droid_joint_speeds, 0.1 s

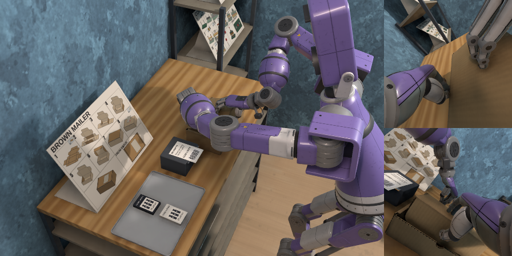R joints -54 144 52 135 17 -84 120, 473 -96 929, 33 -1 -94, 94 -2 33, 52, tips 17 22 125, 21 89 125, 4 89 125, -12 88 121. L joints 107 8 -98 54 107 -44 -32, 614 -75 886, 1 0 -100, -37 93 0, 0, tips 12 -51 121, 21 -49 125, 3 -52 124, -12 -51 122. Torso joints 431. Base. Camera 66 1130 2067, 30 -66 -68, -91 -41 0

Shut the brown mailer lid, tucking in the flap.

[0.00, 0.00, 0.00, 0.00, 0.00, 0.00, 0.00, 0.61, 0.000, 0.000, 0.000, 0.000, 0.000, 0.000, 0.000, 0.000, 0.000, 0.000, 0.000, 0.000, 0.00, 0.00, 0.00, 0.00, 0.00, 0.00, 0.00, 1.00, 0.000, 0.000, 0.000, 0.000, 0.000, 0.000, 0.000, 0.000, 0.000, 0.000, 0.000, 0.000, 0.000, 0.000, 0.000, 0.00]
